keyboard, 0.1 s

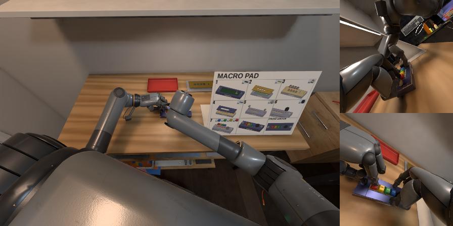R 49 555 398, 0 100 0, 22 0 98, 15, tips 16 24 123, 25 68 125, 6 44 75, -13 40 67. L -29 557 405, 59 80 11, -79 60 -13, 0, tips 23 -44 81, 24 -56 127, 6 -44 75, -13 -41 67. Head 22 56. Camera 596, 0 83 56, 100 0 0

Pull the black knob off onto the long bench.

R> x1 thumb 0 1 0
